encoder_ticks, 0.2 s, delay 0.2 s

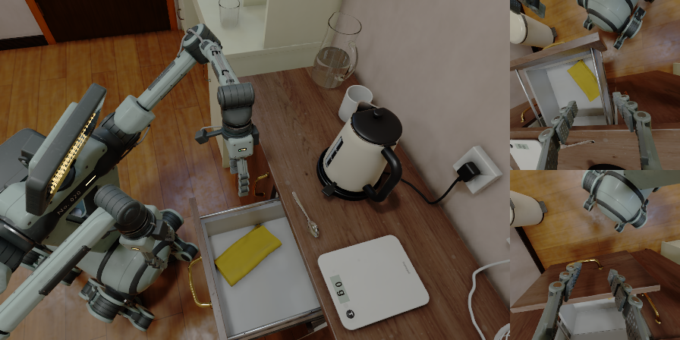R joints 130 29 -90 109 -57 91 -118, 411 -14 808, 13 8 -99, -35 94 3, 54. L joints -32 129 66 99 128 -95 91, 479 218 857, 15 -16 -98, -69 69 -22, 70. Torso joints 32. Camera 670 -159 1563, -20 50 -84, 88 47 7
3532,2375,1028,3283,1402,3083,703,54,1681,3512,2799,3177,3501,970,3082,70,32

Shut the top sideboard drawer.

3448,2454,1021,3311,1283,3022,493,0,1689,3511,2800,3171,3506,954,3079,70,32
